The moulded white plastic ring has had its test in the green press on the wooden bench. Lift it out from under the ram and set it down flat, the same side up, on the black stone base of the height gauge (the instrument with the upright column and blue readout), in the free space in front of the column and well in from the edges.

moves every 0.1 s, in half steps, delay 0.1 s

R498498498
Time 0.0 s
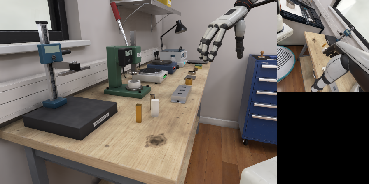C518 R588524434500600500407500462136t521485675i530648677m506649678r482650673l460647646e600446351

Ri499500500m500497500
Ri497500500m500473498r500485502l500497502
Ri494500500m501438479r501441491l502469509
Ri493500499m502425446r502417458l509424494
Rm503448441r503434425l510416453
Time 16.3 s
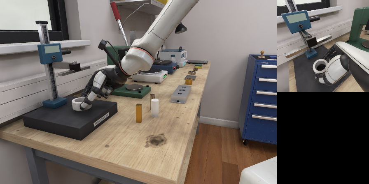C518 R447561411435573478468500595042t521522677i521607678m509564589r485560580l469560572e562450344

hold
hold
hold
hold
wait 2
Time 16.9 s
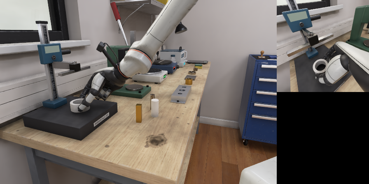C518 R446562410435573478469500595042t521522677i521607678m509564589r485560580l469560572e561450344

hold
R502500500
R502504498
R502506498
R502508498
R502508500t500518497r500501499
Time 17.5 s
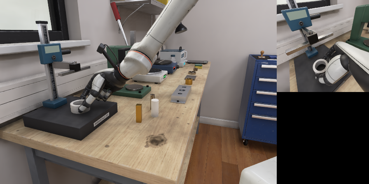C518 R446564410435573478468500595042t521522677i521607678m509564589r485560580l469560572e561450345

R502498498
hold
hold
hold
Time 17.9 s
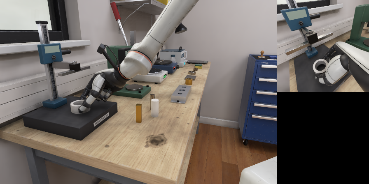C518 R446564410435573478469500595042t521522676i521607678m509564589r486561579l469560572e560451345

hold
hold
Rt500515499i502485498
Rt500506499i501494499
Rt500499500i500501500
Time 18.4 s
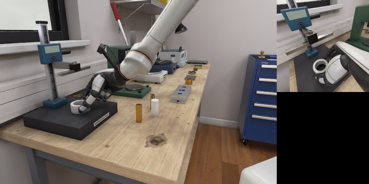C518 R446564410435573478469500595043t521521676i521607678m509564589r486561579l469560572e560451345

Rt500499500
Rt500499500i500501500
Rt500498500i500502500
Rt500496500i500505500m500500501r500500501l500500501
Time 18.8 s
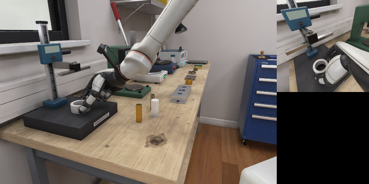C518 R446564410435573478469500595046t521519676i521609678m509564589r486561579l469560572e560451345

Rt500491500i500511500m500499507r500499502l500499502
Rt500488500i500514500m500499508r500497509l501497507
Rt500492500m500500508r500498506l502497509
Rt500497500m500500508r500496506l501499505
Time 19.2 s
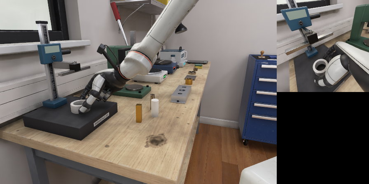C518 R446564410435573478469500595063t521509676i521623678m509563596r486558586l469557577e560451345

Rm500499507r500498505l500500502
R502496500m500499505l500500502
R512490502
R526482507m500500501r500501502l501500502
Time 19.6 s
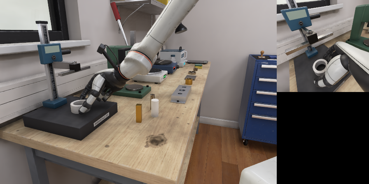C518 R447564411435573478468500595065t521507676i521625678m509562604r486556592l469557582e560451345

R538474509r500501502l501499502
R546468511
R554460515
R560454516
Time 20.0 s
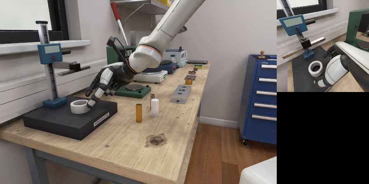C518 R455557414435573479469500595065t521507676i521625678m509562605r486557594l470556584e566448343

R558454515
R552456513
R544462511
R538466509
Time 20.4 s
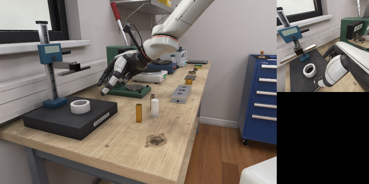C518 R467548417434572479469500595065t521507676i521625678m509562605r486557594l470556584e576443338

R532470507
R526474507
R516484504
R506494500
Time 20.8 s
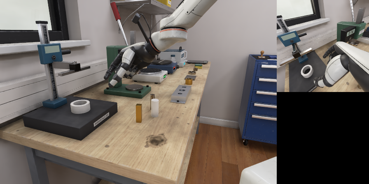C518 R473542419435573479469500595065t521507676i521625678m509562605r486557594l470556584e581441334

hold
hold
hold
hold
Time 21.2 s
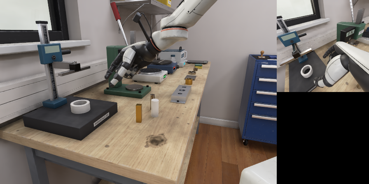C518 R474542419435573478469500595065t521507676i521625678m509562605r486557594l470556584e581441334

hold
hold
hold
hold
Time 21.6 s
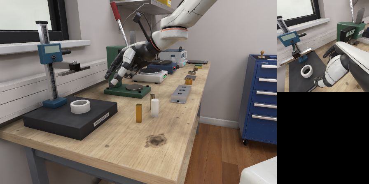C518 R474542419435573478469500595065t521507676i521625678m509562605r486557594l470556584e581441334

done
